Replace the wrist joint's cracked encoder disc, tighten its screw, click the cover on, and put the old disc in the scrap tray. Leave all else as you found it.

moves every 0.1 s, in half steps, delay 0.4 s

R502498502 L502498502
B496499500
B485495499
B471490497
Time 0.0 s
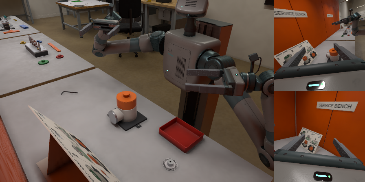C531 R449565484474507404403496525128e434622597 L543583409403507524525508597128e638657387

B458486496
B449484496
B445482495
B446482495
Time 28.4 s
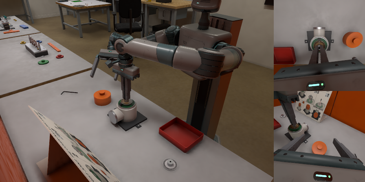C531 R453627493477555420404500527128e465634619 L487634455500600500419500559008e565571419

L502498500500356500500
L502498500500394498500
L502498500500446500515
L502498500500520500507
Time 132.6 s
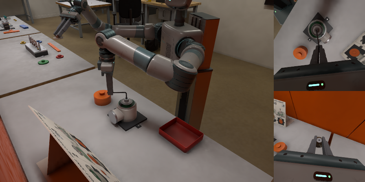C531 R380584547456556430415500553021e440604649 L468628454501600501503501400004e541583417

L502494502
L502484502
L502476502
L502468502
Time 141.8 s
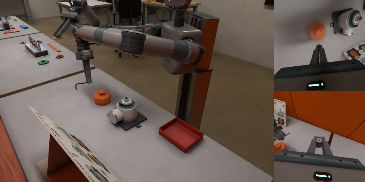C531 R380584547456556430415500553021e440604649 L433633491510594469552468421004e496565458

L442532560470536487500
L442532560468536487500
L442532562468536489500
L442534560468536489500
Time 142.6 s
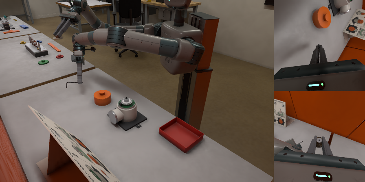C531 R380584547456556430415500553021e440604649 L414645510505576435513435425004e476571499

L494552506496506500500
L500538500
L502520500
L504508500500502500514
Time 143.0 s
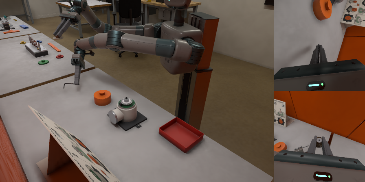C531 R380584547456556429415500553021e440604649 L406653518498566425498425434004e473582518

L504500498500500500508
L504494494
hold
hold
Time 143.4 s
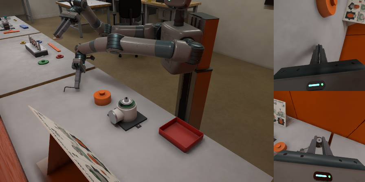C531 R380584547456556429415500553021e440604649 L405659519497566425497425434004e472587520

hold
L502498498500500500504
hold
hold
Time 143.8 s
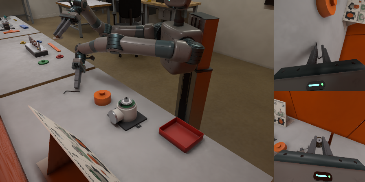C531 R380584547456556429415500553021e440604649 L406658519497566425497424435018e472587520

hold
hold
hold
hold
hold
L506496496
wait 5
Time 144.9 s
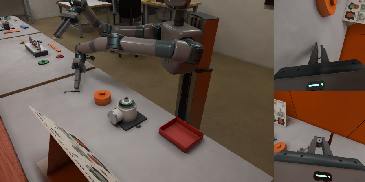C531 R380584547456556429415500553021e440604649 L405658518497565424497424435012e472587520

L504496500500500500505
L504486506
L504470516500500500511
L503442532
L503416546
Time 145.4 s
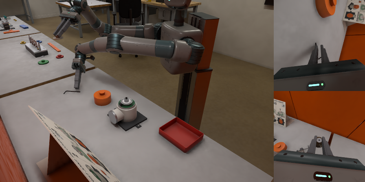C531 R380584547456556429415500553021e440604649 L406658518497566424497424435012e472586519

L506396556
L506392558
L505406546
L505430534500500500505
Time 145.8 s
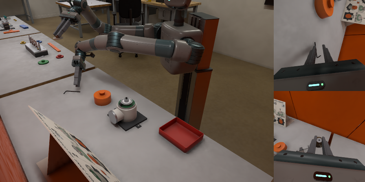C531 R380584547456556429415500553021e440604649 L406653521497565424497424435028e472585521

L505460518
L504478508500500500497
hold
L504496500
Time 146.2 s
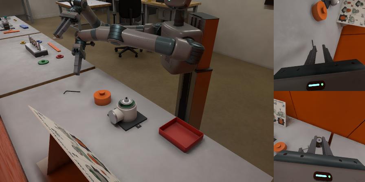C531 R380584547456556429415500553021e440604649 L406637530497566425497425434028e474577528

hold
hold
hold
hold
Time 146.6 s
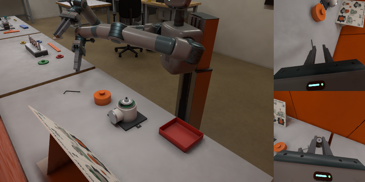C531 R380584547456556429415500553021e440604649 L406634532497566425496425434030e475575531

R494490496 L504498498501474532500
R484480493 L504498498502448562500
R468464487 L504498498503428584500
R457454483 L504498498503420594500
R457454483 L504498498505416596500
R466462487 L504498498505416598500
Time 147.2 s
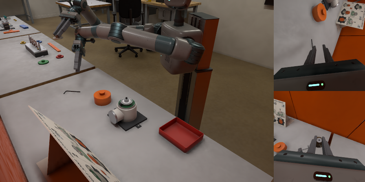C531 R379584547456556429415500553021e440604649 L406634532497566425506425434030e475575531

R480476493 L504498498505414598500
L504498498503414598500e498518502
L504498498503414598500
R502496498 L504498498503414598500
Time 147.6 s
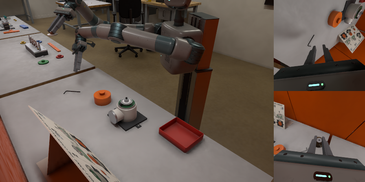C531 R373578545457556429415500553021e439598643 L406634532497565424567445449030e475575530

R502496498 L504498498503416598500
L504498500505420594503
L506500504508440570500
L508502510513464546509
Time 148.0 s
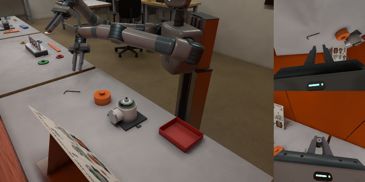C531 R370576545456556429415500553021e439595641 L406634532497565424599492489030e475576530

L515504522523484527500
L519508533531494523508
L523508541539496523500
L523510545543496523508
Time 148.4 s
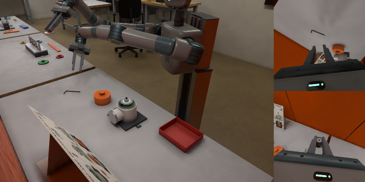C531 R370576545456556429415500553021e439595641 L406634532496566425588537529040e475576529

L526508549545496523500
L524508551545496523507
L524506551545496525500
L524506551545496525508
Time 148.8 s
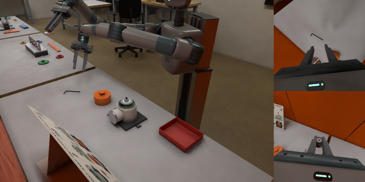C531 R370576544456556429415500553021e439595641 L409635537490577437581543540056e475572521

L524506551545498525500
L524504551547498525508
L524504551547498523500
L524502551545498523508
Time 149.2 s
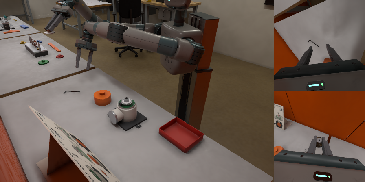C531 R370576545456556429415500553021e439595641 L412637545480588457575542551071e476569508

L524502551545498523500
L524502551545496523508
L524500549545496525500
L524500549545496525507
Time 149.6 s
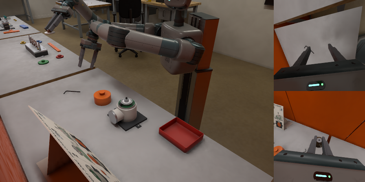C531 R370576544456556429415500553021e439595641 L415638554468592479568538562087e478569495

L524500549545498525500
L524498549545498525508
L524496551545498525500
L524496551545498525508
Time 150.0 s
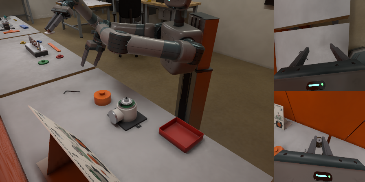C531 R370576545456556429415500553021e439595641 L419639562456590500562530572102e480573484

L526496551545498525500
L524494549545498525507
L525494547545498525500
L523494543543498523503
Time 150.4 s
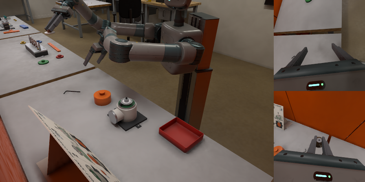C531 R370576544456556429415500553021e439595641 L422639570444581520558520579118e481580475

L519494535537500519500e509580482
L515494528526500515500e508560486
L510494516516500509500e506538492
hold
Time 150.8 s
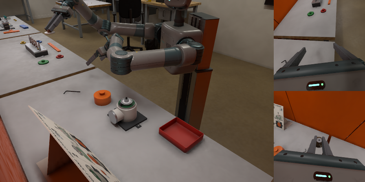C531 R370576544456556429415500553021e439595641 L425639578434566537555508583128e482593470

hold
hold
hold
hold
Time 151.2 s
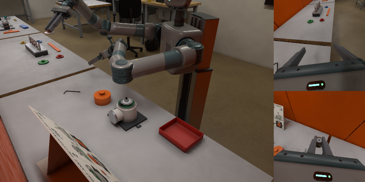C531 R370576544456556429415500553021e439595641 L427638582430555545554500584128e483604467

hold
R504496498
R504496496
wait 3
B500500501
B499500507
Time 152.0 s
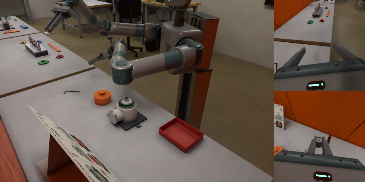C531 R370576544456556429415500553021e439595641 L427638582429554546554499584128e483605467

B499501518
B498501532
B497502545
B496502555
